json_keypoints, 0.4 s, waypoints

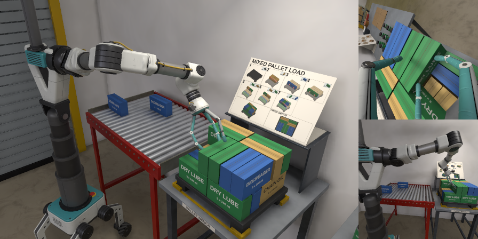R 142 -871 1039, -18 -61 -77, 23 74 -64, 103, tips 0 -57 199, 51 29 199, -50 29 199. Base. Camera -793 -1289 1674, 75 48 -46, 54 -84 0
{"arm": {"points": [164.4, -797.7, 1131.2, 128.5, -916.4, 1078.0, 156.3, -825.6, 999.5], "thumb": [0.0, -57.4, 199.2], "index": [50.7, 29.5, 199.3], "middle": [-50.2, 29.1, 199.1]}, "base": [0.0, 0.0, 0.000]}

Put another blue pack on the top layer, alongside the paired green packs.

{"arm": {"points": [164.3, -792.2, 1177.6, 134.7, -899.7, 1101.9, 161.8, -795.9, 1042.9], "thumb": [0.0, -57.6, 199.1], "index": [50.0, 29.2, 199.0], "middle": [-49.5, 28.5, 199.1]}, "base": [0.0, -0.1, 0.000]}
